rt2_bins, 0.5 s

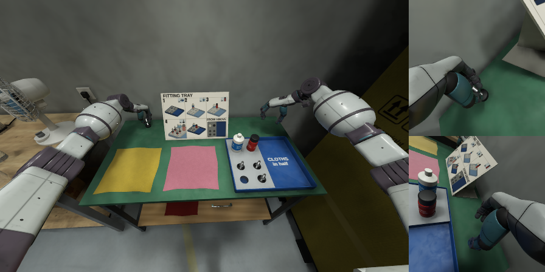R 794 -437 159, 0 1 -100, 61 79 0, 61, tips 21 17 153, 30 99 155, 6 99 155. L 941 376 51, 0 1 -100, -94 35 0, 11, tips 21 -42 152, 34 -73 155, 9 -74 154. Base. Head -3 46. Camera 162 -4 680, 70 -3 -72, -5 -100 0

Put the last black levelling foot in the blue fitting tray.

0 128 128 128 128 128 128 124 128 128 128 128 128 128 128 128 128 119 124 149 128 128 124 255 128 128 128 128 129 128 128 128 128 128 128 128 128 128
